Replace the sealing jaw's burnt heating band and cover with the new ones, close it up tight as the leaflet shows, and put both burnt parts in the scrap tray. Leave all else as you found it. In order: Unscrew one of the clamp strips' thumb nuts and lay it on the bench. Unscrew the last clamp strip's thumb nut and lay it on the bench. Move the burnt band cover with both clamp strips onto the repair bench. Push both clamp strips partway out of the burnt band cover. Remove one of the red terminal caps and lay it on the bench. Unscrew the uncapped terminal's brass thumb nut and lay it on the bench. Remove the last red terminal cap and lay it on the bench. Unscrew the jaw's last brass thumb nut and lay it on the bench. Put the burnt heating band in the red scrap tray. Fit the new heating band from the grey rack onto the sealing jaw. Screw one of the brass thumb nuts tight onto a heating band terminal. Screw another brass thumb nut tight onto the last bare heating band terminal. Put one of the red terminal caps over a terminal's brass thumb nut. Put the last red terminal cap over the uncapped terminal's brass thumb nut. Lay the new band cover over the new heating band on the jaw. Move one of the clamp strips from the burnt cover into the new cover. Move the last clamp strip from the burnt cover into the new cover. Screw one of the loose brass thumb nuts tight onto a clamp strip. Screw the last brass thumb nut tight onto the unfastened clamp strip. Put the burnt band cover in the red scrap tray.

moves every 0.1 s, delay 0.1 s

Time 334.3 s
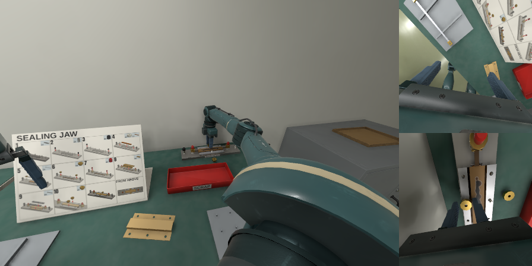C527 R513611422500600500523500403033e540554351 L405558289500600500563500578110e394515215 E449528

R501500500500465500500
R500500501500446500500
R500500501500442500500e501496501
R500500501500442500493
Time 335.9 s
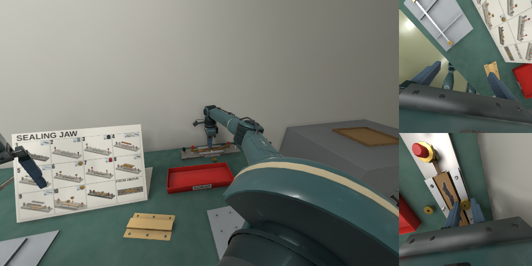C527 R513610421500600500478500598025e541553351 L405557289500600500563500578110e394515215 E449528

R500499501499447500500
R500499501500467500500
hold
hold
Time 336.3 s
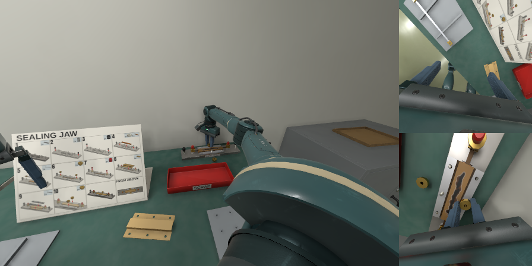C527 R513610421500600500426500567025e540553352 L405557289500600500563500578110e394515215 E449528

hold
R500499501500524500510e499495500
R500499501501549500507
R500500500501557500500
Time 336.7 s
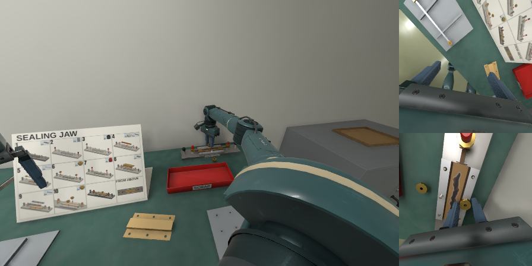C527 R513610422500600500445500583034e540552352 L405557289500600500563500578110e394515215 E449528

R500501499500557500500
R500500500500557500500
R499500500501557500500
R500500500501557499500
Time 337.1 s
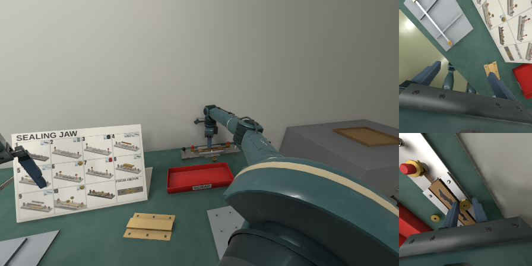C527 R513610422500600500529500596032e540553352 L405557289500600500563500578110e394515215 E449528

R501500500500557499500
R500500499500557500500
R499500500501557500500e502498499
R500500500501557500500
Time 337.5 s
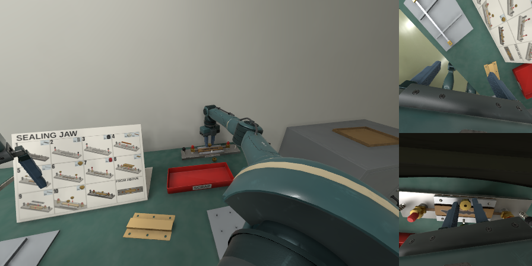C527 R513610421500600500592500539032e540554351 L405557289500600500563500578110e394515215 E449528

R500500500500557500500
R500500500500557500500
R500500500501557500500
R501500500501557500500
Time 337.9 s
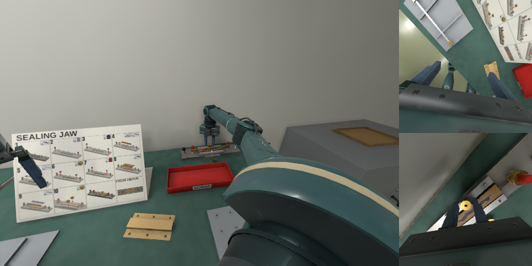C527 R513610422500600500589500454032e540554352 L405557289500600500563500578110e394515215 E449528

R500500500501557500500e501498501
R499500500500557500500
R500499500500549500487
R500500500500508500500
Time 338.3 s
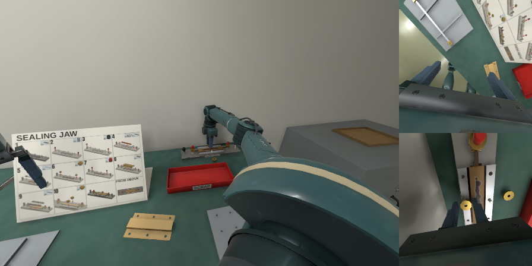C527 R513610422500600500523500403032e540554352 L405557289500600500563500578110e394515215 E449528

R500500500500465500500
R500500501500446500500
R500500501500443500500
R500500501500443500495
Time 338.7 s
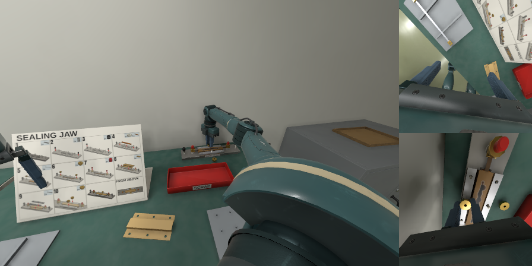C527 R513610422500600500566500425024e540554352 L405557289500600500563500578110e394515215 E449528

R500500501499442500500
R500500501499442500500e499496500
R500500501499443500500
R500500501499443501500
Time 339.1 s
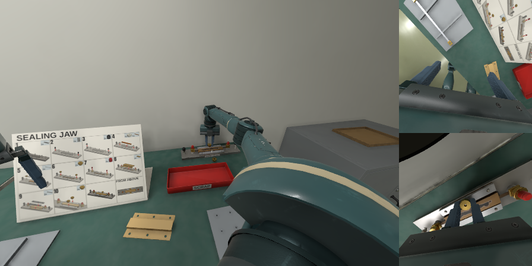C527 R513610422500600500600500503024e540553352 L405557289500600500563500578110e394515215 E449528

R500500501499442501500
R500500501500442500500
R500500501500443500500
R500500501500443501500
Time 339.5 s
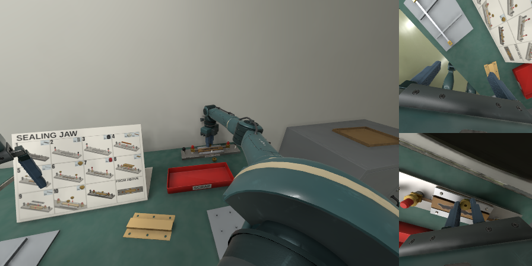C527 R513610421500600500570500572023e540553352 L405557289500600500563500578110e394515215 E449528

R500500501499442501500
R500500501499442500500e500495499
R500500501500443500500
R500500501499443500500
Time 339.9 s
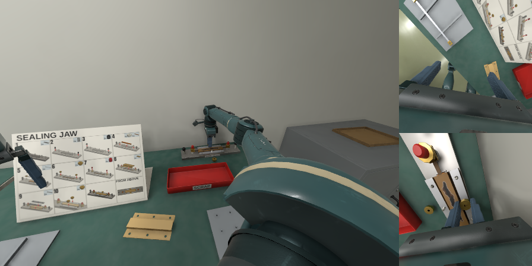C527 R513610422500600500478500598023e541553352 L405557289500600500563500578110e394515215 E449528

R500500501499451500510
R500500501500491500509
R500500500500534500500
R500500499500554500500
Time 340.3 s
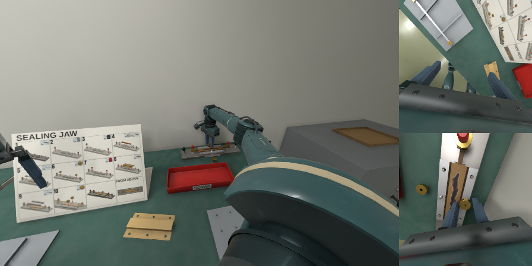C527 R513610422500600500445500583033e540552352 L405557289500600500563500578110e394515215 E449528

R500500500501557500500
R500500500501557500500
R501500500500557500500e500498500
R500500500500557500500
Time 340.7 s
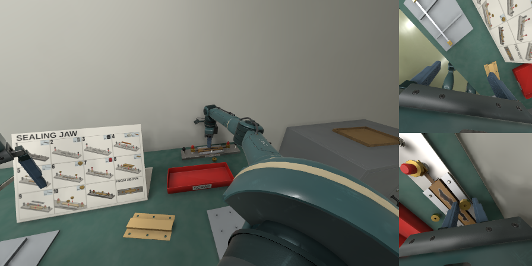C527 R513610422500600500528500596033e541553351 L405557289500600500563500578110e394515215 E449528

R500500500500557499500
R500500499500557499500
R500500500501557500500
R500500500501558500500
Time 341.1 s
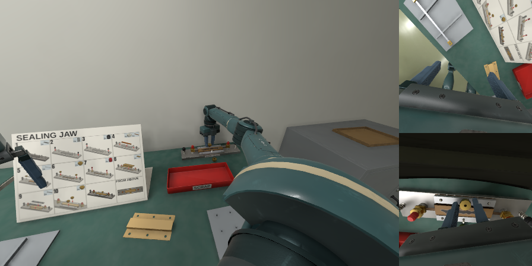C527 R513610422500600500592500539033e540553352 L405557289500600500563500578110e394515215 E449528

R500500500501557500500
R499500500501557500500e501498501
R500500500500557500500
R501500500500557500500
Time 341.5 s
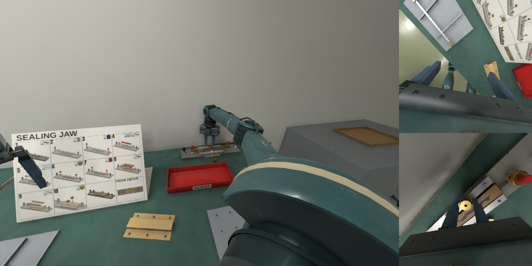C527 R513610422500600500589500454033e541553351 L405557289500600500563500578110e394515215 E449528

R500500500501557500500
R500500500501557500500
R500500500500549500486
R500500500500509500500
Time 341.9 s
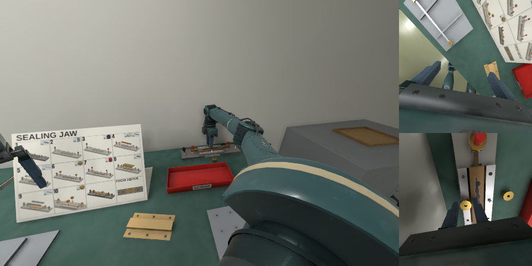C527 R513610422500600500523500403033e541554351 L405557289500600500563500578110e394515215 E449528

R499500500500465500500
R500500501500446500500e500495501
R500500501500443500500
R500500500499442500500
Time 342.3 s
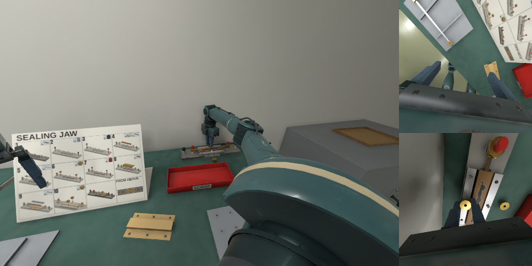C527 R513610422500600500566500425025e540554352 L405557289500600500563500578110e394515215 E449528

R500500500499442500500
R500500500499442500500
R500500501499443500500
R500500501500443500500
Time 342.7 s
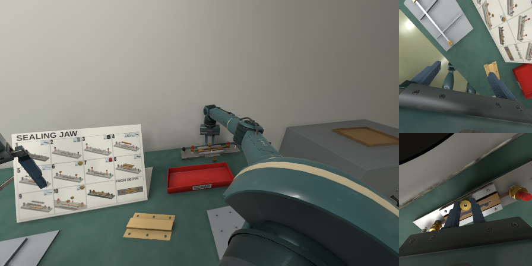C527 R513610421500600500600500504025e540553352 L405557289500600500563500578110e394515215 E449528

R500500501500443501500
R500500501499443501500
R500500500499443500500e500496500
R500500501500443500500
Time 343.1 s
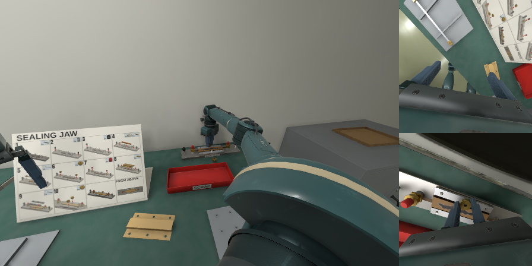C527 R513610422500600500561500579025e540554352 L405557289500600500563500578110e394515215 E449528

R500500501500443500500
R500500501499443500500
R500500501499443501500
R500500501499443501500
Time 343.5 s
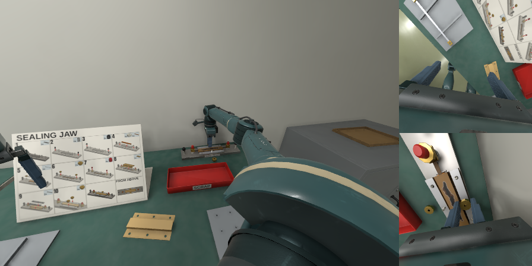C527 R513610422500600500478500598025e540553352 L405557289500600500563500578110e394515215 E449528

R500500501500447500500
R500500501500467500500
R500500501500489500500
hold
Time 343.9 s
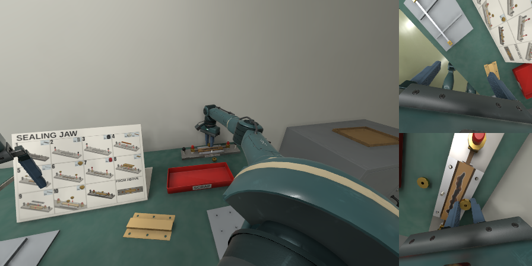C527 R513609421500600500425500567025e540553352 L405557289500600500563500578110e394515215 E449528

hold
R500500501501525500510
R500500501501549500507e502497500
R500500500501557499500
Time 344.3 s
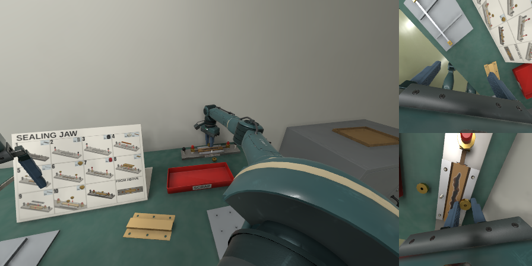C527 R513609422500600500444500583031e541553352 L405557289500600500563500578110e394515215 E449528

R500499500500558499500
R501500500500557500500
R501501499501557500500
R500500499501557500500
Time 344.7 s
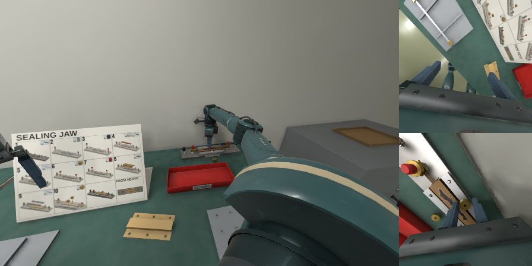C527 R513609422500600500529500596032e540553352 L405557289500600500563500578110e394515215 E449528

R500499500500557500500
R500500500500557500500
R500501500501557500500e501498501
R500500500501557499500
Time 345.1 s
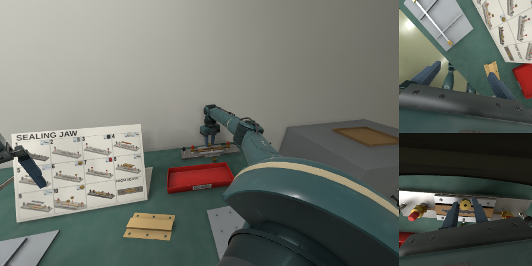C527 R513609421500600500592500539032e541554351 L405557289500600500563500578110e394515215 E449528

R500499500500557500500
R500501500500557500500
R499500500501557500500
R499500500501557500500
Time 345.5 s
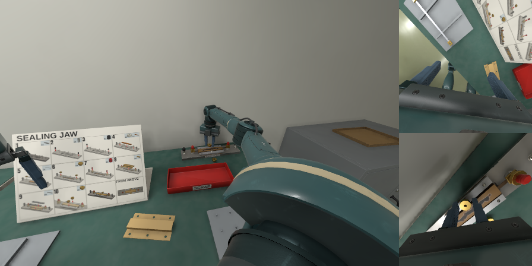C527 R513610421500600500589500454032e540554351 L405558289500600500563500578110e394515215 E449528

R500500500501557500500
R500500500500557500500e501499499
R501500500500549500487
R500499500500508500500
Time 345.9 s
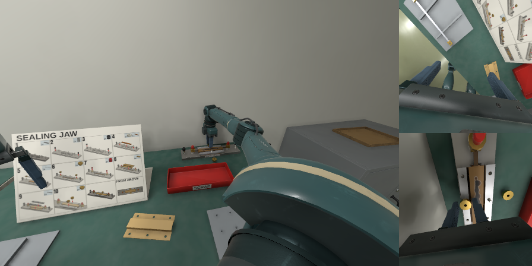C527 R513610421500600500523500403032e541554351 L405557289500600500563500578110e394515215 E449528

R500500500500465500500
R500500500500446500500
R500500500499443500500
R500500500499443500493e499496501
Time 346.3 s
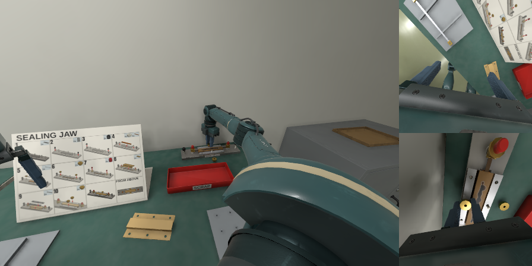C527 R513609422500600500567500425025e541554351 L405557289500600500563500578110e394515215 E449528

R500500500499443500504
R500500500499443500500
R500500499499443500500
R500500499499442500500
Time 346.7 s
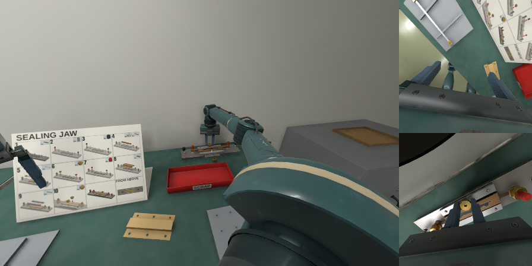C527 R513609422500600500600500503025e541553352 L405557289500600500563500578110e394515215 E449528

R500500499499443500500
R500500500499443500500
R501500500499443500500
R501500500499443500500e501496499
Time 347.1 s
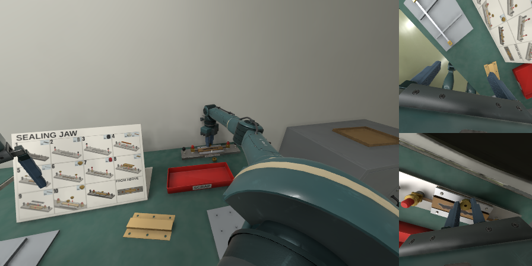C527 R513609422500600500561500579025e541553352 L405557289500600500563500578110e394515215 E449528

R501500500499443500500
R501500500499443500500
R501500500499443500500
R501500500499443500500
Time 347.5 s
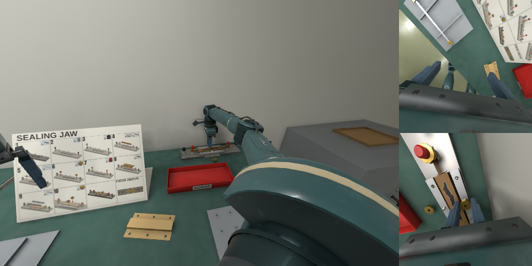C527 R513609421500600500478500598025e541553352 L405557289500600500563500578110e394515215 E449528

R501500500499451500510
R501500501500492500507
R500500500500535500500
R499500500500554500500e499498499
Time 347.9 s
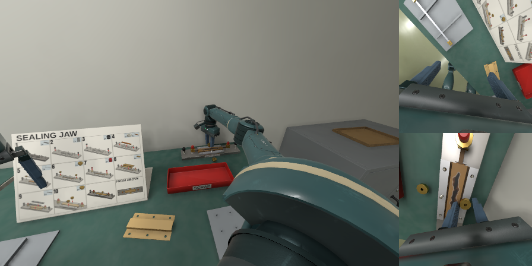C527 R513609422500600500445500584032e541553351 L405557289500600500563500578110e394515215 E449528

R500500500501557500500
R500499500501557500500
R500500500500557500500
R500500500500557500500
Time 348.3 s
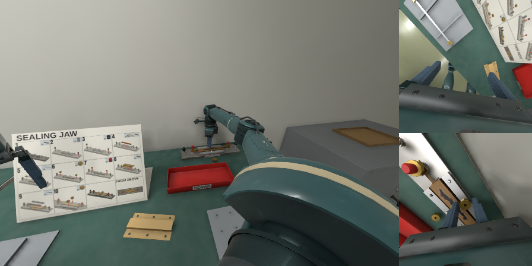C527 R513609422500600500529500596032e541553351 L405557289500600500563500578110e394515215 E449528

R500500500500557500500
R500500500500557500500
R500500500501557499500e501498500
R500500500501557499500
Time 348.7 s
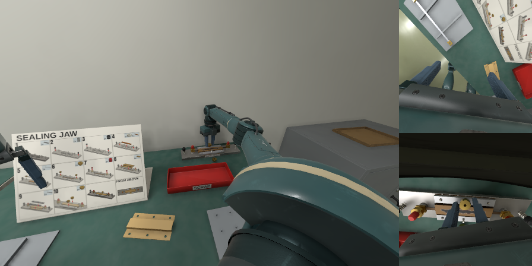C527 R513609422500600500592500539032e540554351 L405557289500600500563500578110e394515215 E449528

R500500500501557500500
R500500499500557500500
R499500499500557500500
R499500500501557500500
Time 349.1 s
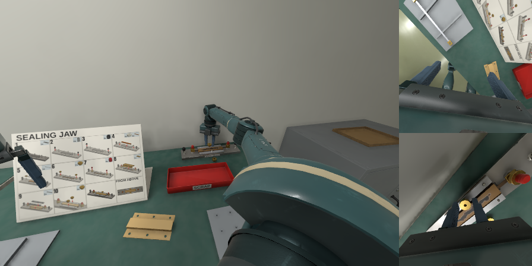C527 R513609421500600500589500454032e540553351 L405557289500600500563500578110e394515215 E449528

R500500500501557500500e502499500
R501500500501557500500
R500500501501549500487
R500500500500508500500
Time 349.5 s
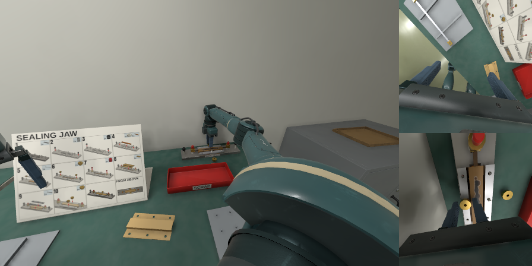C527 R513609421500600500523500403032e541554351 L405557289500600500563500578110e394515215 E449528

R500500500499465500500
R500500500499446500500
R500500500500443500500
R500500500499443500495e500497500
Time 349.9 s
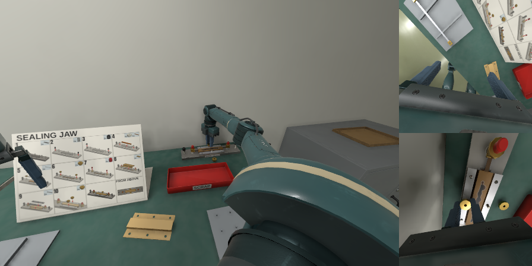C527 R513609421500600500567500425024e540554351 L405557289500600500563500578110e394515215 E449528

R500500500499443500500
R500500500499443500500
R500500500499443500500
R500500500499443500500
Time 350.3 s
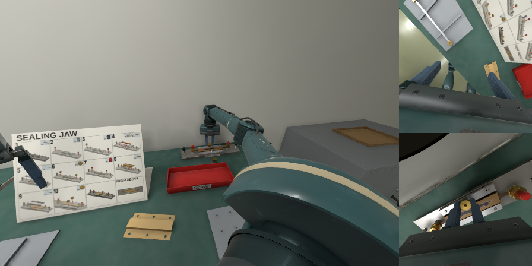C527 R513609421500600500600500503024e541553351 L405557289500600500563500578110e394515215 E449528

R500500500499443500500
R500500500499443500500e499496501
R500500500499443500500
R500500500499443500500
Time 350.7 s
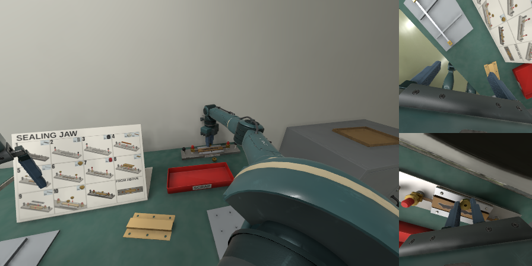C527 R513609422500600500561500579023e541553352 L405557289500600500563500578110e394515215 E449528

R500500500499443500500
R500500500499443500500
R500500500499443500500
R500500500499443500500
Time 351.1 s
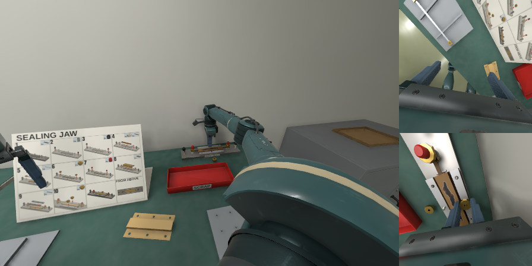C527 R513609421500600500489500599023e541553352 L405557289500600500563500578110e394515215 E449528

R501500500499447500500
R500500500499467500500
R500500500499489500500
hold
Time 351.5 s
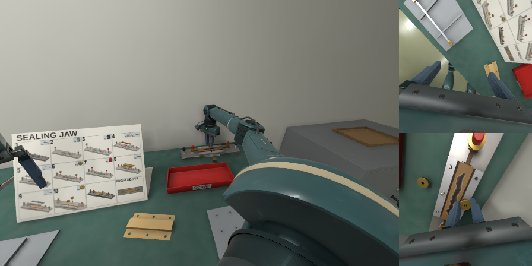C527 R513609421500600500426500567023e541553352 L405557289500600500563500578110e394515215 E449528

hold
R500500500500524500510e500497500
R500500500500549500509
R500500500500557500500
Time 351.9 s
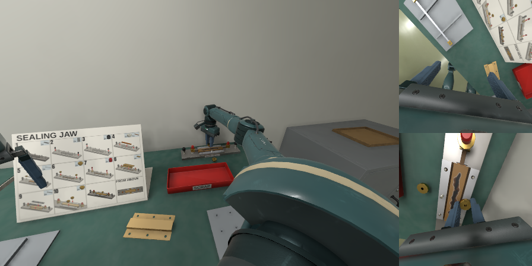C527 R513609421500600500445500583029e541553352 L405557289500600500563500578110e394515215 E449528

R500500500500557499500
R500500500500557499500
R500501500501556500500
R500501500501557500500e502499500
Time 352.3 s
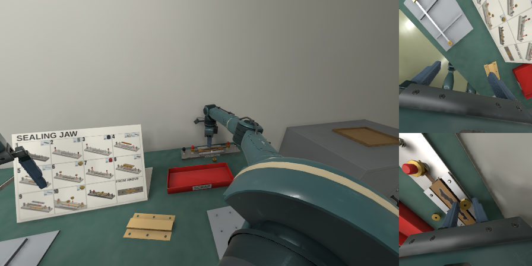C527 R513609422500600500529500596032e540553352 L405558289500600500563500578110e394515215 E449528

R500500500500557500500
R500499500500557500500
R500500499501557499500
R500501500501557499500
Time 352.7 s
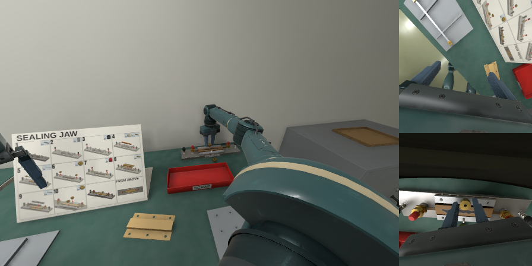C527 R513609422500600500592500539032e540553352 L405557289500600500563500578110e394515215 E449528

R500500500501557500500
R500500500500557500500e500498499
R500500500500557500500
R500500500501557500500
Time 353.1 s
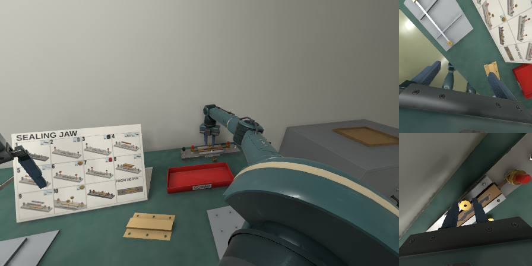C527 R513609422500600500589499454032e540553352 L405557289500600500563500578110e394515215 E449528

R500500500501557500500
R500500500501557500500
R500500500501549500486
R500500500500508500500
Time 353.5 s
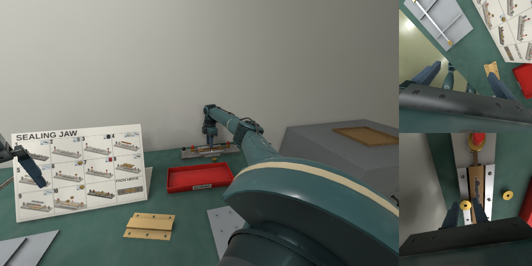C527 R513609421500600500523500403032e541554351 L405557289500600500563500578110e394515215 E449528

R500500500499465500500e498497500
R500500500499446500500
R500500500499443500500
R500500500499443500500
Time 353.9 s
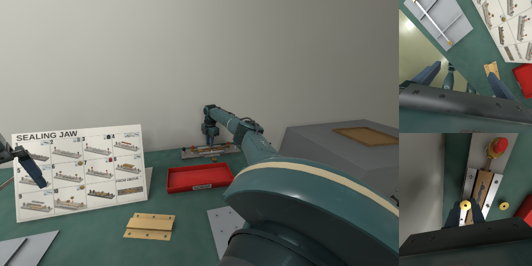C527 R513609421500600500566500425025e541553351 L405557289500600500563500578110e394515215 E449528

R500500500499443500500
R500500500500443500500
R500500500500442500500e502496501
R500500500499443500500
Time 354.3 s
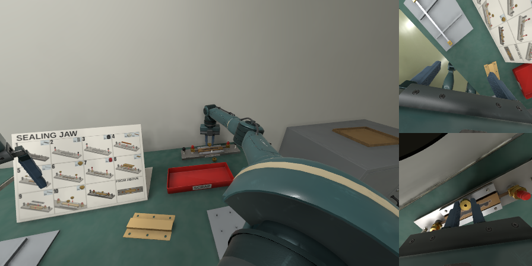C527 R513609421500600500600500503025e541554351 L405557289500600500563500578110e394515215 E449528

R500500500499443500500
R500500500499443500500
R500500500499443500500
R500500500499443500500
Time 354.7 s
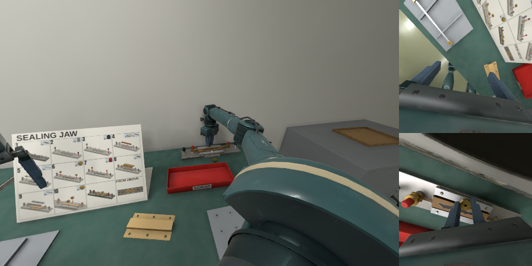C527 R513609421500600500561500579025e541553352 L405557289500600500563500578110e394515215 E449528

R500500500499443501500
R500500500499442501500
R500500500499443500500
R501500500500443500500e501496501
